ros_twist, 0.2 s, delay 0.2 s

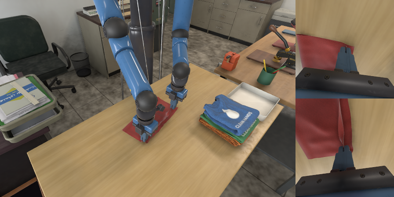R 577 6 24, -3 -4 -100, 62 79 -5, 2. L 378 163 22, -3 -4 -100, 62 78 -5, 2. Base. Camera 1023 4 650, -75 3 -66, 3 100 0

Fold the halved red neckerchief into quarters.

right_twist: {linear: {x: 0.019, y: 0.024, z: 0.004}, angular: {x: 0.16, y: -0.17, z: 0.00}}
right_gripper: {position: 0.018}
left_twist: {linear: {x: 0.019, y: 0.023, z: 0.003}, angular: {x: 0.12, y: -0.17, z: 0.00}}
left_gripper: {position: 0.018}
cmd_vel: {linear: {x: 0.000, y: 0.000}, angular: {z: 0.00}}
